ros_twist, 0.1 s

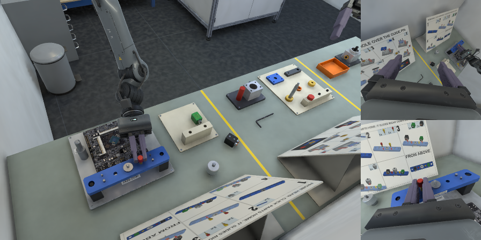R 311 -443 957, 89 -40 -22, -41 -91 1, 15. L 495 107 1239, 32 -68 -66, -84 -53 15, 94. Base. Camera 618 -595 1563, -45 43 -79, 62 78 7

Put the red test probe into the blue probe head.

right_twist: {linear: {x: 0.000, y: 0.000, z: 0.000}, angular: {x: 0.00, y: 0.00, z: 0.00}}
right_gripper: {position: 0.030}
left_twist: {linear: {x: 0.000, y: 0.000, z: 0.000}, angular: {x: 0.00, y: 0.00, z: 0.00}}
left_gripper: {position: 0.094}
cmd_vel: {linear: {x: 0.000, y: 0.000}, angular: {z: 0.00}}
